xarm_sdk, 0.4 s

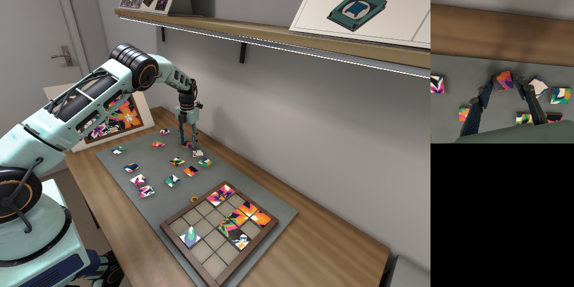R 631 228 35, 0 0 -100, 36 -93 0, 58. Base. Camera 127 -456 598, 59 58 -56, 73 -69 6
arm.set_servo_cartesian([630.7, 228.1, 35.3, 179.9, -0.2, 21.4])
arm.set_gripper_position(357)
base.move(0.0, 0.0, 0.0)

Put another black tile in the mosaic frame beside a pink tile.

arm.set_servo_cartesian([630.6, 227.9, 35.4, 179.9, -0.2, 21.4])
arm.set_gripper_position(245)
